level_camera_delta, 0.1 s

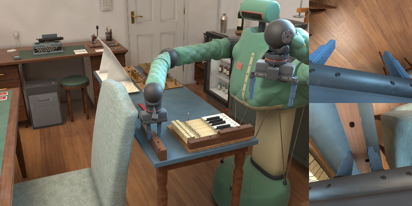R -15 685 1232, 0 100 0, -96 0 -29, 34. L 368 392 935, 0 100 0, 87 0 -49, 110. Camera 1557, -1 39 92, 100 2 0

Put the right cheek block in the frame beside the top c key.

R499500500499500500466 L500500500
